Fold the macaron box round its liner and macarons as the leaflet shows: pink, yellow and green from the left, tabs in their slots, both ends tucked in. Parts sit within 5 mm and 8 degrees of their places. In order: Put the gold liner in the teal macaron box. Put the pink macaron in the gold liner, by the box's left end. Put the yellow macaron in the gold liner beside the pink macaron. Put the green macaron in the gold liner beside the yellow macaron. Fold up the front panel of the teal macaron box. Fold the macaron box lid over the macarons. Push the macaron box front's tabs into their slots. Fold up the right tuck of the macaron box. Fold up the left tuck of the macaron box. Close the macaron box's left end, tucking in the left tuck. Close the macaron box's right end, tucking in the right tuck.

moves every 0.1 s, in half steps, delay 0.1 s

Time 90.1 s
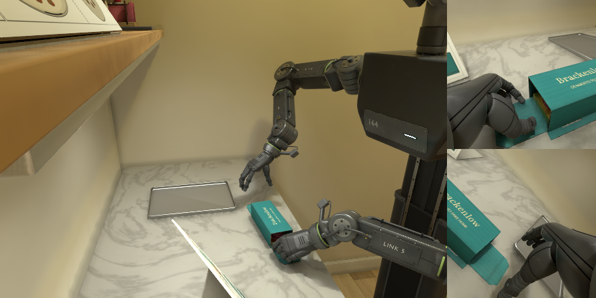C522 R524629482498600498405498468081t513490603i518589604m503589605r489591603l477588586e561550556 L537645422484582555597502526016t516479603i514438604m505463561r492466554l482467549e626607357

R484540533
R488548531502508498500
R492544524
R497530512
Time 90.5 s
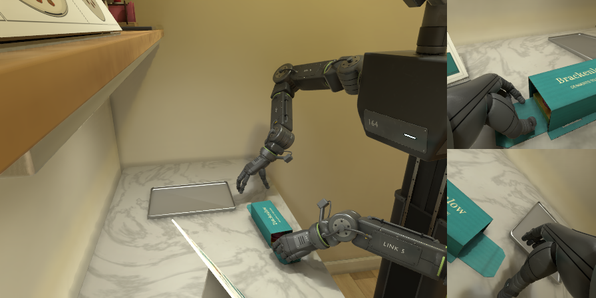C522 R522634486500600500403500475081t513490603i518589604m503589605r489591603l477588586e560551555 L537645422484582555597502526016t516479603i514438604m505463561r492466554l482467549e626607357

hold
hold
R500502500
hold
hold
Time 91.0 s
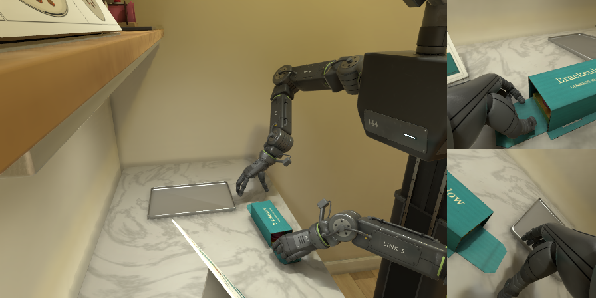C522 R522637488500600500403500475081t513490603i518589604m503589605r489591603l477588586e560552555 L537645422484582555597502526016t516479603i514439604m505463561r492466554l482467549e626607357

Rm500498500r500499500
Ri499500500m500484498r500488501l500497501
Ri497500500m501460486r500461494l502477506
Ri496500500m502452466r502446470l505453495
Ri496500500m502465461r502457454l505449472
